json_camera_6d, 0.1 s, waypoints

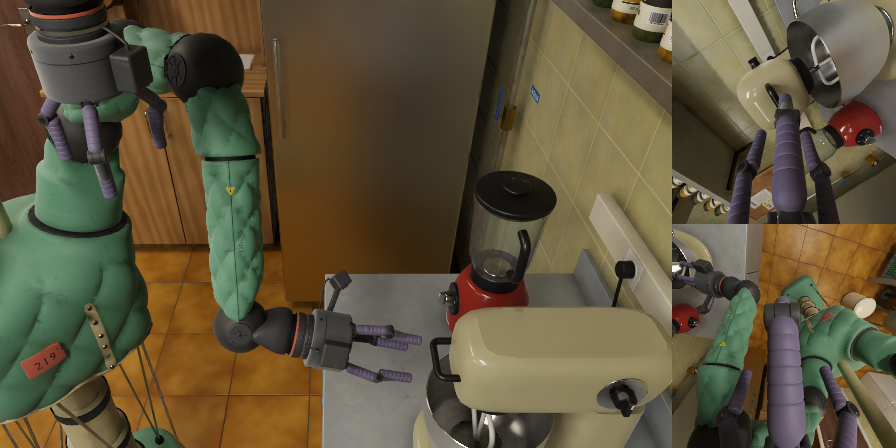R -241 -63 596, 0 79 62, -70 44 -56, 102. L 102 192 810, 97 21 16, -26 76 60, 52. Camera 949, 0 -79 -62
{"right": {"position": [-0.241, -0.063, 0.596], "rotation": [0.710, 0.437, -0.553, -0.705, 0.438, -0.558], "gripper": 0.102}, "left": {"position": [0.102, 0.192, 0.810], "rotation": [-0.002, 0.618, -0.787, -0.259, 0.759, 0.597], "gripper": 0.052}}

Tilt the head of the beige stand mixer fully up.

{"right": {"position": [-0.241, -0.062, 0.597], "rotation": [0.709, 0.437, -0.553, -0.705, 0.438, -0.558], "gripper": 0.102}, "left": {"position": [0.131, 0.198, 0.815], "rotation": [0.004, 0.617, -0.787, -0.267, 0.759, 0.594], "gripper": 0.052}}
